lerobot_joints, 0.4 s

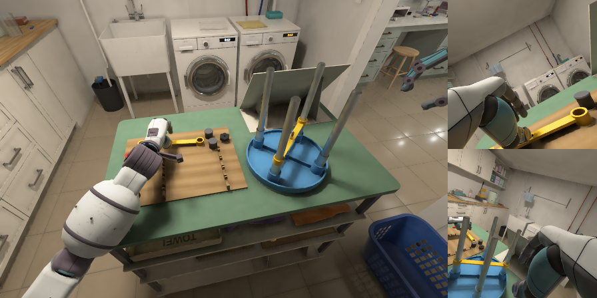R joints 68 75 -28 97 115 -61 -24, 698 -434 352, 11 38 -92, 75 57 33, 41, tips 21 27 153, 30 88 155, 6 89 154. L joints 32 29 -15 113 -12 -51 49, 777 289 71, 60 5 -80, -78 -21 -59, 22, tips 21 -36 153, 30 -78 154, 5 -79 154. Torso joints 475. Base. Head 6 46. Camera 199 7 618, 69 7 -72, 10 -99 0
{"right_j1.pos": 67.6, "right_j2.pos": 74.8, "right_j3.pos": -27.6, "right_j4.pos": 96.7, "right_j5.pos": 115.0, "right_j6.pos": -61.1, "right_j7.pos": -24.0, "right_grip.pos": 34, "right_thumb_x.pos": 21.4, "right_thumb_y.pos": 27.4, "right_thumb_z.pos": 153.3, "right_index_x.pos": 29.7, "right_index_y.pos": 88.2, "right_index_z.pos": 154.6, "right_middle_x.pos": 5.9, "right_middle_y.pos": 88.6, "right_middle_z.pos": 154.3, "left_j1.pos": 32.0, "left_j2.pos": 29.0, "left_j3.pos": -14.5, "left_j4.pos": 113.2, "left_j5.pos": -12.5, "left_j6.pos": -50.8, "left_j7.pos": 49.0, "left_grip.pos": 18, "left_thumb_x.pos": 21.4, "left_thumb_y.pos": -36.4, "left_thumb_z.pos": 153.5, "left_index_x.pos": 30.1, "left_index_y.pos": -78.4, "left_index_z.pos": 154.5, "left_middle_x.pos": 5.3, "left_middle_y.pos": -78.8, "left_middle_z.pos": 154.2, "t1.pos": 474.9, "forward.pos": 0.0, "left.pos": 0.0, "turn_left.pos": 0.0, "pan.pos": 5.8, "tilt.pos": 45.8}

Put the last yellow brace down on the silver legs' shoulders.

{"right_j1.pos": 67.5, "right_j2.pos": 74.8, "right_j3.pos": -27.6, "right_j4.pos": 96.6, "right_j5.pos": 115.1, "right_j6.pos": -61.1, "right_j7.pos": -24.1, "right_grip.pos": 34, "right_thumb_x.pos": 21.6, "right_thumb_y.pos": 27.4, "right_thumb_z.pos": 153.3, "right_index_x.pos": 29.7, "right_index_y.pos": 88.0, "right_index_z.pos": 154.2, "right_middle_x.pos": 5.9, "right_middle_y.pos": 88.2, "right_middle_z.pos": 154.4, "left_j1.pos": 38.4, "left_j2.pos": 40.6, "left_j3.pos": -12.2, "left_j4.pos": 110.0, "left_j5.pos": 20.1, "left_j6.pos": -60.8, "left_j7.pos": 42.6, "left_grip.pos": 35, "left_thumb_x.pos": 21.4, "left_thumb_y.pos": -27.4, "left_thumb_z.pos": 153.5, "left_index_x.pos": 30.1, "left_index_y.pos": -88.4, "left_index_z.pos": 154.5, "left_middle_x.pos": 6.3, "left_middle_y.pos": -88.8, "left_middle_z.pos": 154.2, "t1.pos": 475.2, "forward.pos": 0.0, "left.pos": 0.0, "turn_left.pos": 0.0, "pan.pos": 5.7, "tilt.pos": 45.7}
